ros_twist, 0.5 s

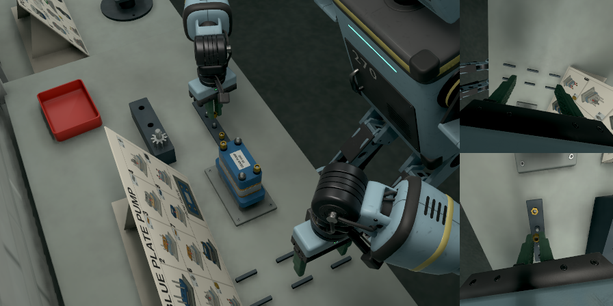R 448 -193 63, 0 0 -100, 99 13 0, 12. L 473 324 197, 0 0 -100, 100 1 0, 78. Base. Camera 775 598 992, -26 -55 -79, -90 44 -1

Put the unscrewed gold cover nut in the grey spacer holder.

right_twist: {linear: {x: 0.000, y: -0.001, z: -0.037}, angular: {x: 0.00, y: 0.01, z: -0.73}}
right_gripper: {position: 0.000}
left_twist: {linear: {x: 0.000, y: 0.000, z: 0.000}, angular: {x: 0.00, y: 0.00, z: 0.00}}
left_gripper: {position: 0.078}
cmd_vel: {linear: {x: 0.000, y: 0.000}, angular: {z: 0.000}}
